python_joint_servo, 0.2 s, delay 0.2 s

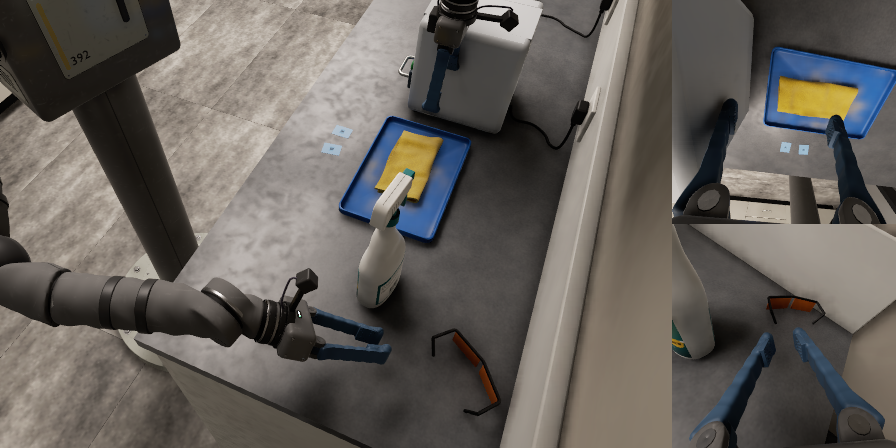R joints 63 25 -70 67 -114 26 -46, 798 -41 73, 68 60 -42, 73 -51 45, 27. L joints 103 59 -98 84 -121 114 5, 565 433 170, 0 -1 -100, 33 -95 1, 124. Camera 974 -336 859, -39 44 -81, 74 67 1
right.servo_j([1.092, 0.444, -1.215, 1.174, -1.988, 0.455, -0.796])
right.gripper.move(0.027)
left.servo_j([1.790, 1.036, -1.717, 1.460, -2.114, 1.989, 0.095])
left.gripper.move(0.124)

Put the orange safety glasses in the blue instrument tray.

right.servo_j([1.121, 0.261, -1.228, 0.946, -1.910, 0.434, -0.917])
left.servo_j([1.780, 1.033, -1.718, 1.458, -2.117, 1.978, 0.100])
